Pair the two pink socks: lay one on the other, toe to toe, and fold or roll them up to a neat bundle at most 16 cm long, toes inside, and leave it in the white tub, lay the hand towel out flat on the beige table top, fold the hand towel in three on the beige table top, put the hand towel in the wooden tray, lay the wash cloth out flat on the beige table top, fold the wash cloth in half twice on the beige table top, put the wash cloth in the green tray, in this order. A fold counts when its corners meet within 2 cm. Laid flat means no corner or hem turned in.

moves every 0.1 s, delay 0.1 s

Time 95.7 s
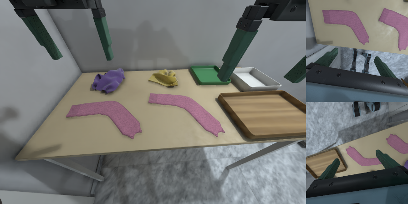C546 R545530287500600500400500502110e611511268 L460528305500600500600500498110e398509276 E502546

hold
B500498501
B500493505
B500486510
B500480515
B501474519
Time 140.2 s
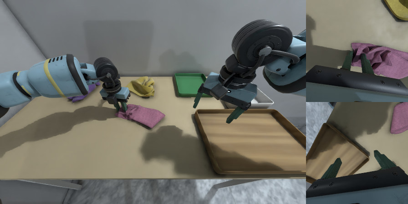C546 R549575303500600500418500558099e618537271 L461604330506600499598494481026e395544285 E502546

L501505498499500501493
L502504498
L503504499500500501496
L503504499500500500500
L502504499500500500497
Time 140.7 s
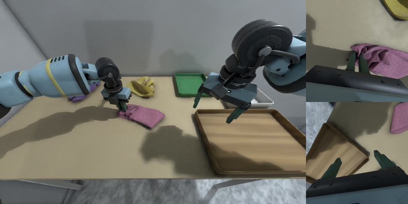C546 R549575303500600500418500558099e618537271 L462603329505600499598495481011e396544285 E502546

L503504499
hold
L501504499499500501500
hold
L501504500
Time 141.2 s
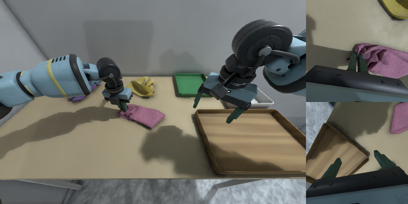C546 R549575303500600500418500558099e618537271 L463603329506600499598494481006e397544285 E502546

hold
hold
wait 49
L500502499
L500499499500500501500
L501497499500500502500
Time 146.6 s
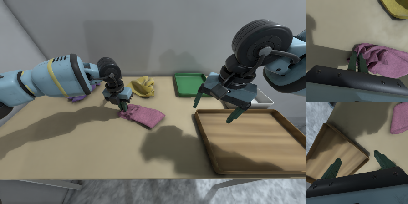C546 R549575303500600500418500558099e618537271 L463603329505600499598495482006e397544286 E502546

L502494499
L503491499501501503500
L504488499501501504500
L506486499501501504500
L508484500501500505500
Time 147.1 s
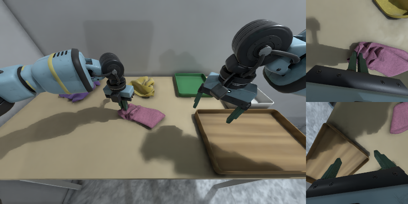C546 R549575303500600500418500558099e618537271 L465599328500600500598500480006e400542287 E502546

L510483499501500506500
L512483498501501506500
L513484497502501505500
L513486495502501505500
L515488495501501506500
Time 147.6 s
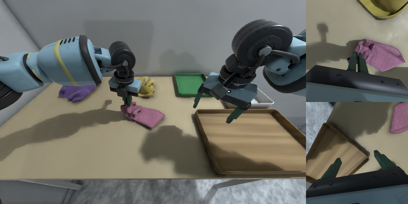C546 R549575303500600500418500558099e618537271 L472589327489599503597512479006e409534290 E502546

L517490496501501506500
L518492497501501506500e524489505
L517493498501501506500
L517497496501501506500
L517501495502501506500
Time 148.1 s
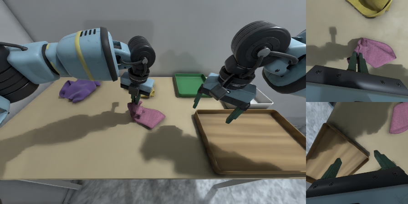C546 R549575303500600500418500558099e618538271 L480586326479598505595522478006e420531292 E502546

L517501497502501505500
L516502498501501505500
L515505498501501506500
Re500499500 L516508497502501506500e525495500
L515510497502501505495e525490498
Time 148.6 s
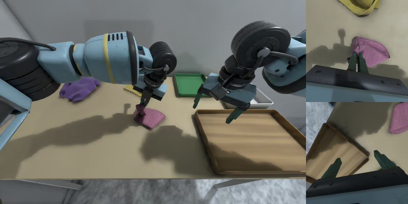C546 R549575303500600500418500558099e618538271 L489587324468594508592533477006e433530294 E502546

L513511497502500505500
L510513497501500505500
R500500500 L507514498501501505500
L505513499501501505500
L504511499501501504500
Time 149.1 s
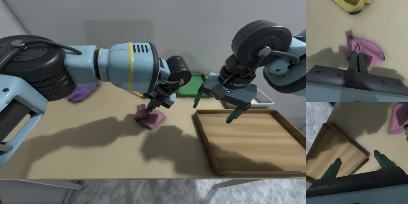C546 R549575303500600500418500558099e618537271 L495594322459591511588542477004e445529293 E502546

L503509499501501503500
L502507500501500502500
L502505500500500502500
L501503500
hold
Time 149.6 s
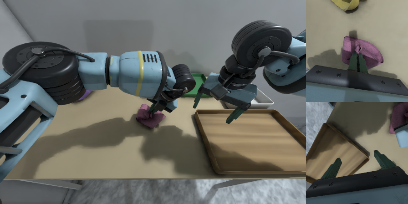C546 R549575303500600500418500558099e618537271 L497598322455588512585547477004e450532293 E502546

hold
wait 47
L503500499
L506500498500500499500
L509499497500500498500
L510499497500500498500
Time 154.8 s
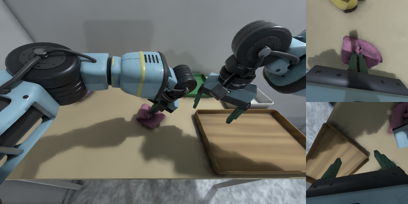C546 R549575303500600500418500558099e618537271 L498598322456589512586546477004e451532293 E502546

L509499497
L506499498499500499500
L503499499
hold
hold
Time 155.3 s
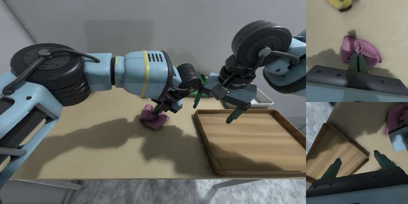C546 R549575303500600500418500558099e618537271 L502597321458590511587544476004e452533293 E502546

L500500500500500499514
L502500500499500497506
L503499499499500495511
L503499499498500493500
L503499499498500493509
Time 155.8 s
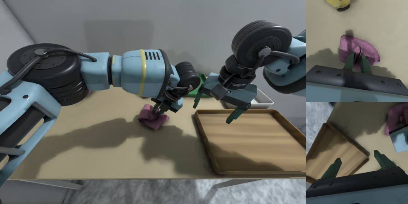C546 R549575303500600500418500558099e618537271 L503597320464593509590537476019e449533293 E502546

L504499499498500493500
L506499499498500493500
L506500498498500493500
L506501498498500493505
L507501498499500494500
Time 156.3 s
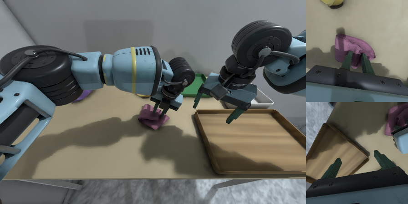C546 R549575303500600500418500558099e618537271 L506597319477597506594524475033e445534294 E502546

L510501498499500494500
L511502498498500494500
L510501497498500494500
L507499498499500495500
L503496499499500497503
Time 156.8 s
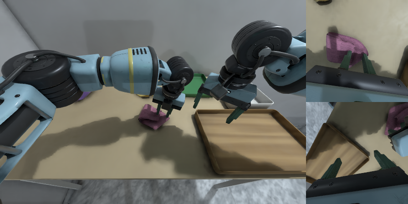C546 R549575303500600500418500558099e618537271 L510597318487599504596514474033e444536294 E502546

L502493500499500497500
L503489500499500495500
L504485500498500493500
L503483500498500493505
L501483499498500495500
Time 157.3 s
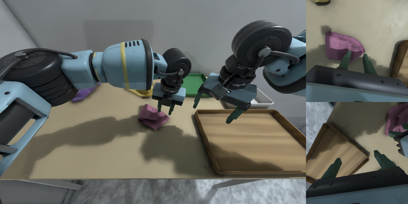C546 R549575303500600500418500558099e618537271 L512590318497600501596503474041e440534294 E502546

L497483498499499497500
L488484499500498498500
L478486501500497499504
L468486502500496500500e471489497
Re500501500 L460485502500495500500
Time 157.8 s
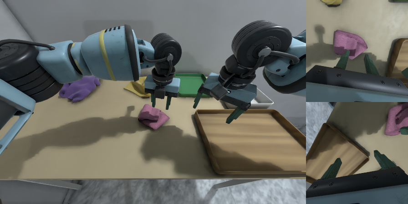C546 R549575303500600500418500558099e618538271 L505583318501600500597500477045e433532294 E502546

L454486502500494500500
L450488503499493501505
L450488505499494501500
L452490505500494500500
L457491503500495500500e466496486
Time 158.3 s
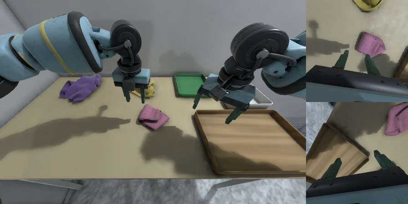C546 R549576303500600500418500558099e618539271 L480577320500600500599500488050e411529290 E502546

L462491501500495500500
L463491500499496501500
L462490499499496501500
L461491499500496500500
L461492498500496500500
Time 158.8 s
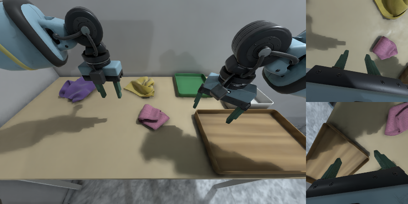C546 R549575303500600500418500558099e618538271 L456570320500600500600500498050e391527279 E502546

L458491496500496501500e472499479
L458490494500496501500
L461490494500496500500
L465491495500497500500
L469492496500497500500
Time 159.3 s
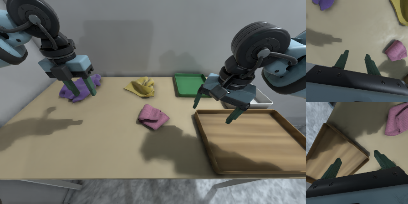C546 R549576303500600500418500558099e618538271 L434565317500600500600500505050e377528268 E502546

L474494496e487499485
L480495497499498501500
L485496497
L490498498500499500500
L494500498
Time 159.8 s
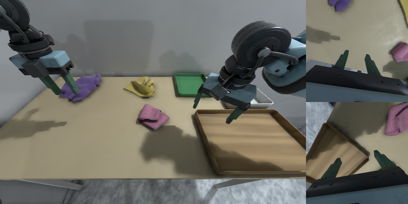C546 R549575303500600500418500558099e618538271 L424563315500600500600500508050e372528262 E502546

hold
hold
hold
R496500502500498499500
R491500504500497499495
R484501507499495498500e485494512
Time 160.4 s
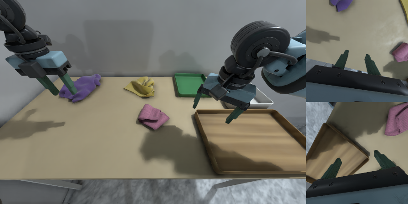C546 R549575303500600500418500557099e617538272 L423563315500600500600500508050e371529261 E502546

R477503510498493497495e477486516
R467504513498490496500
R460505515498489496493
R457508517498488496500e453496524 Le500501500
R457509518499489496493e452487520
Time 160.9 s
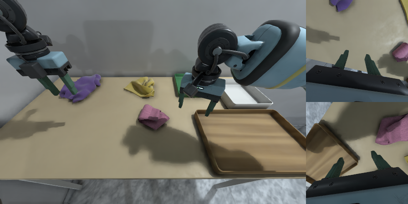C546 R532578310507600497409508542082e596534285 L423563315500600500600500508050e372529261 E502546

R457511517499490496500
R458511515499491497494
R458513514499493498500e454503510
R459513513500495498500
R460515511
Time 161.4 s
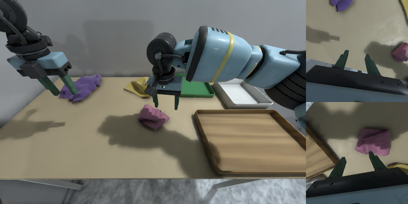C546 R511584318514599496405515527069e574533291 L423564315500600500600500508050e371529261 E502546

R461517510500499500500
R464521509
R469525506
R482524503
R494521501
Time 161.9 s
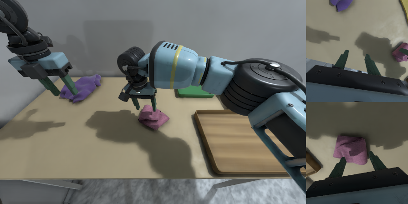C546 R489596323516599496404516524069e550540291 L423564315500600500600500508050e372529261 E502546

R500518500
R500515500
R500511500
R500508500
R500506500
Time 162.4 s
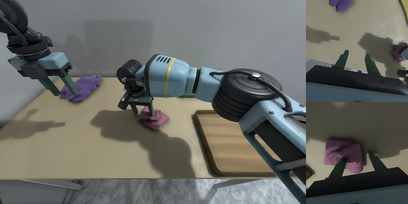C546 R489603323515599496404516524069e550544292 L423564315500600500600500508050e371529261 E502546

R500506500
hold
hold
hold
hold
R502503500500500501496
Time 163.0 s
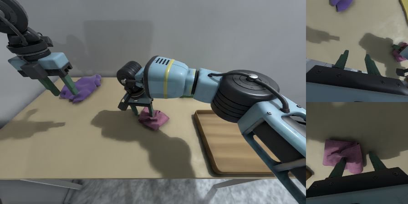C546 R489604323516599496404516524069e549544292 L423564315500600500600500508050e371529262 E502546

R504503500
R504503499500500501496 L500500501
R504503498
R504503499500500501496
R505503499
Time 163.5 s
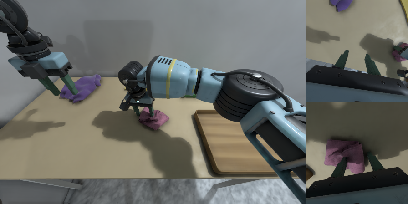C546 R490604322516599496404516524058e551544292 L423564315500600500600500508050e372529262 E502546

R504503499500500501496
R504502499
R504502499500500500496
R505503499
R505503499500500501496
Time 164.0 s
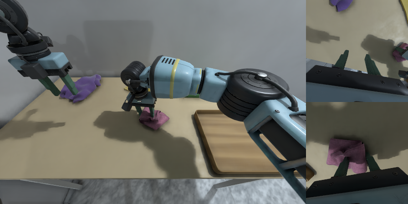C546 R492604322516599497404516524049e553544292 L423564315500600500600500508050e371529262 E502546

R505502500
R504502499500500500496
R504503499
R503503499500500500496
hold
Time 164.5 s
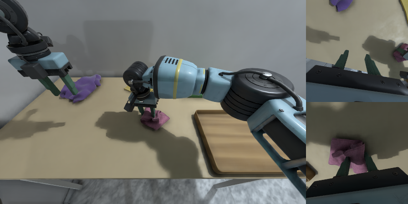C546 R494604322516599497404516524038e556544292 L423564315500600500600500508050e371529262 E502546

R501502500500500501496
hold
R500503500499500500496
hold
R500503500500500500496
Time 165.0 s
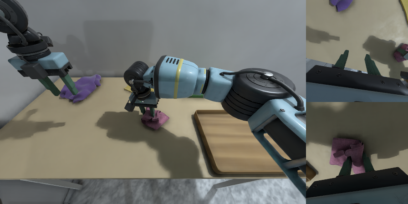C546 R495604322516599496404516524031e556544292 L423564315500600500600500508050e371529262 E502546

hold
R500503500500500501496
hold
R501503500500500500496
hold
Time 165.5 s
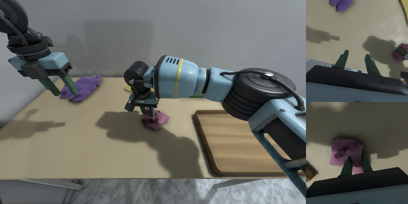C546 R495604321515599496404516524023e557544292 L423564315500600500600500508050e371529262 E502546

R500504500500500500496
hold
R500504501500500501496
hold
R500504500500500500496
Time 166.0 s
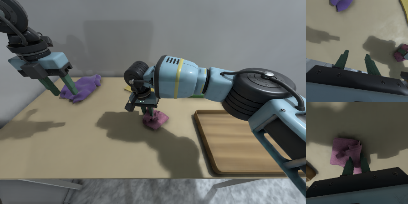C546 R495604322515599497404516524019e557544293 L423564315500600500600500508050e371529262 E502546

hold
R500504501500501500496
hold
R500504500500500501496
hold
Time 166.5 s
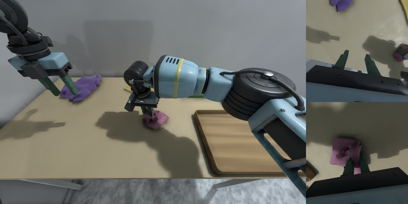C546 R495604322515599497404516524016e557544293 L423564315500600500600500508050e371529262 E502546

R500504501500500500505
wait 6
R500504500
R500503500
R500501500
R501497499
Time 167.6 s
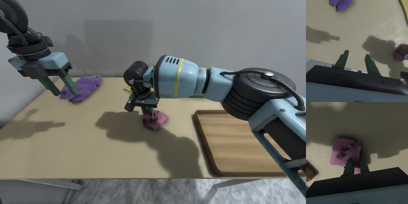C546 R495603321516599497404516524015e556544293 L423564315500600500600500508050e371529262 E502546

R502493499
R503488499499500500505
R504484499
R506480499500500500500
R508478498
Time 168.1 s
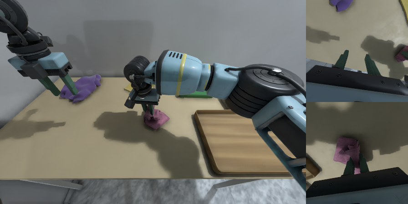C546 R496598321515599496404516524015e558541292 L423564315500600500600500508050e371529261 E502546

R510475498
R512474497
R516474498500502500500
R519475499500505500500
R525475500500509500500e522483495
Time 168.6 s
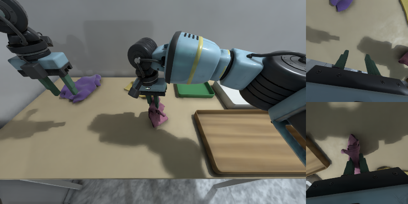C546 R503583320515599497405515526015e567533291 L423564315500600500600500508050e371529261 E502546

R530474501500512501500e527474492
R533474501500515501500
R535476500501517501500
R537480499501518501500
R539484500500518501500
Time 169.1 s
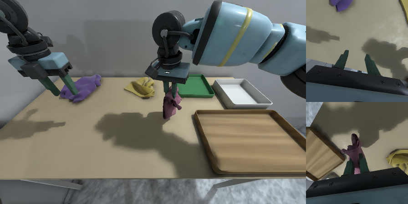C546 R520570320512599494414513550015e584523287 L423564315500600500600500508050e371529261 E502546

R538489502500516501500
R537491504501515500500
R538492504501515500500e528496486
R540493502500514500500
R542493503500514501500
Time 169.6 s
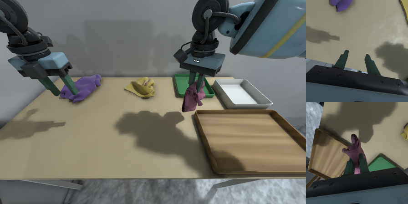C546 R539564321509599493431511571014e597522281 L423564315500600500600500508050e371529261 E502546

R542493505500515501500
R543494506501515500500
R544495506501515500500e522499484
R544496506500514500500
R544497507500514500500
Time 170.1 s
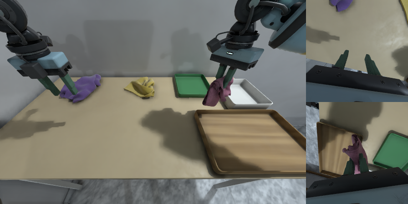C546 R563561324505600492453510588014e611522273 L423564315500600500600500508050e371529261 E502546

R541498507501513500500
R538499507501512500500
R531499506500510500500
R525499506500509500500
R521499505500507500500
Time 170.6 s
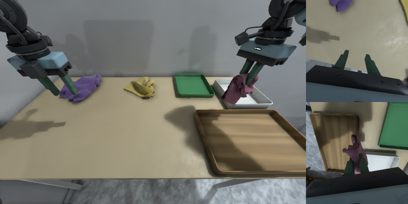C546 R584560328502600491474509596014e619524267 L423563315500600500600500508050e371529261 E502546

R517500504500505500500
R512500503501504500500
R507500502501503499500
R503500501
hold
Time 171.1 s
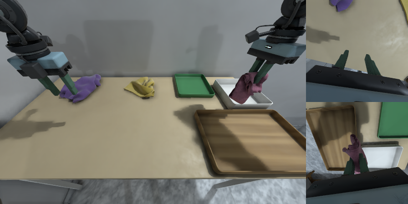C546 R592560330502600492483509598014e620525265 L423563315500600500600500508050e371529261 E502546

hold
hold
hold
hold
hold
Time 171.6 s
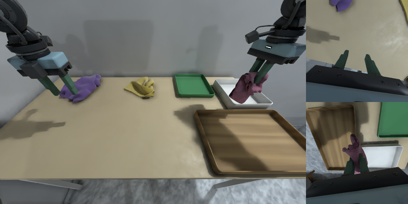C546 R592560330502600492483509598014e620525265 L423563315500600500600500508050e371529261 E502546

hold
hold
hold
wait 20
B500499500
B503494499
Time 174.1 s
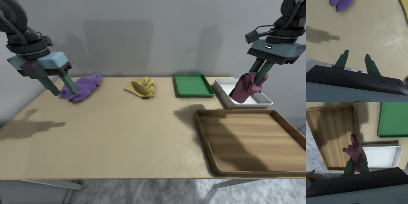C546 R592560330502600492483509598014e620525265 L423563315500600500600500508050e371529261 E502546

B507487499
B511479498
L502500501 B514473498
B516470497
B516469497
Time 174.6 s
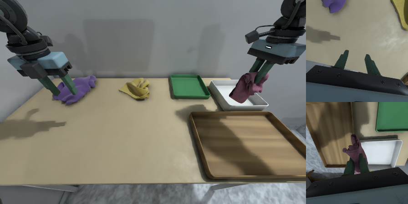C546 R592560330502600492483508598014e622525266 L423563315500600500600500508050e373529263 E502546

B515470497
B514473498
B512478498
B508484499
B504492499
